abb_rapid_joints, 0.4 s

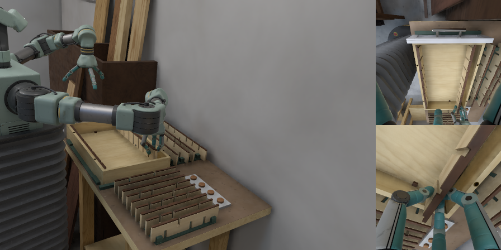R joints 90 55 -93 102 -124 105 -151, 493 -315 81, 0 0 -100, 97 -25 0, 5, tips 0 -16 146, 6 6 144, -4 6 146. L joints 103 34 -76 105 -126 136 41, 454 150 266, 1 0 -100, 95 30 1, 142, tips 0 109 127, 95 -55 129, -95 -55 129. Torso joints 380. Base. Camera -366 -1246 715, 70 61 -37, 68 -72 11
T_ROB_R: MoveAbsJ [89.8,54.6,-93.0,101.5,-123.8,104.7,-151.2], vmax, fine, tool0;
T_ROB_R: g_MoveTo 4.8;
T_ROB_R: Set_thumb [0.0,-16.2,145.9];
T_ROB_R: Set_index [5.8,5.8,143.9];
T_ROB_R: Set_middle [-4.1,5.5,145.5];
T_ROB_L: MoveAbsJ [102.6,34.1,-76.3,105.1,-125.6,136.1,40.7], vmax, fine, tool0;
T_ROB_L: g_MoveTo 142.1;
T_ROB_L: Set_thumb [0.0,109.2,127.0];
T_ROB_L: Set_index [94.9,-54.9,129.0];
T_ROB_L: Set_middle [-94.9,-54.8,129.0];
Set_torso [380.3];
Set_base [0.0,0.0,0.0];

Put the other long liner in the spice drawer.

T_ROB_R: MoveAbsJ [89.9,54.7,-92.9,102.2,-123.9,104.8,-150.6], vmax, fine, tool0;
T_ROB_R: g_MoveTo 22.1;
T_ROB_R: Set_thumb [0.0,8.9,130.6];
T_ROB_R: Set_index [-18.4,-11.0,122.0];
T_ROB_R: Set_middle [22.5,-13.1,120.0];
T_ROB_L: Set_thumb [0.0,109.3,126.9];
T_ROB_L: Set_index [95.7,-55.5,128.0];
T_ROB_L: Set_middle [-95.7,-55.4,128.0];
Set_base [0.1,0.1,0.0];
